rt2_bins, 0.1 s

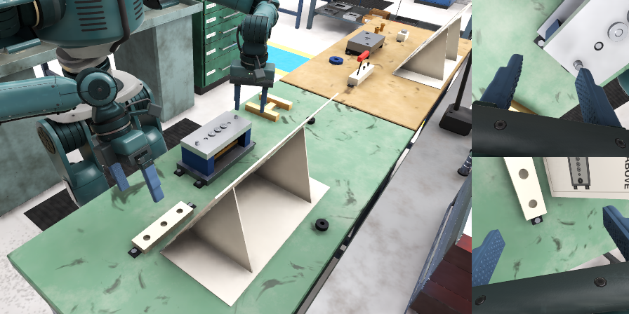R 424 -223 146, 35 0 -94, 94 -1 35, 104. L 402 183 140, 0 0 -100, -87 -50 0, 56. Base. Camera 858 -526 644, -44 64 -63, 80 60 5

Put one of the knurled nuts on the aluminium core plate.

0 128 128 128 128 128 128 14 133 141 123 127 128 149 124 128 128 128
